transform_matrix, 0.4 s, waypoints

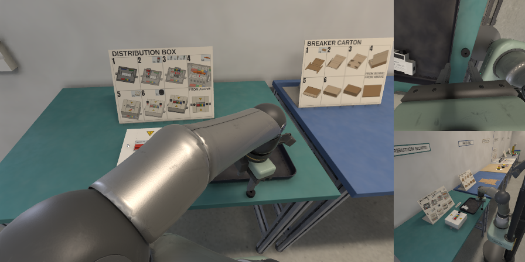R 296 -21 70, 0 0 -100, -96 -29 0, 42. Base. Camera 15 144 548, 72 -5 -69, -8 -100 0
matrix: 0.289 -0.957 0.000 0.296 -0.957 -0.289 0.002 -0.021 -0.002 0.000 -1.000 0.070; gripper: 0.042
base: 0.000 0.000 0.000

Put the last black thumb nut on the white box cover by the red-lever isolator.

matrix: 0.377 -0.926 0.000 0.281 -0.926 -0.377 -0.002 -0.042 0.001 0.001 -1.000 0.064
